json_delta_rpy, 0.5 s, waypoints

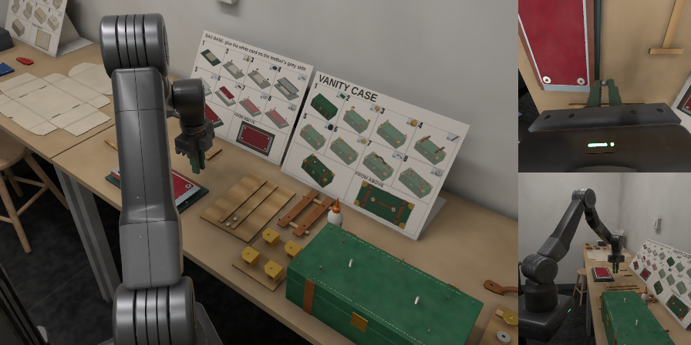R 323 495 60, 0 -1 -100, 86 51 0, 12. Base. Camera 9 -428 834, 37 68 -64, 88 -48 0

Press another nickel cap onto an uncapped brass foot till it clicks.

{"arm": {"position": {"x": -73.4, "y": 95.3, "z": -0.4}, "rotation": {"roll": 0.1, "pitch": 0.1, "yaw": 3.4}, "grip": 0.00}}
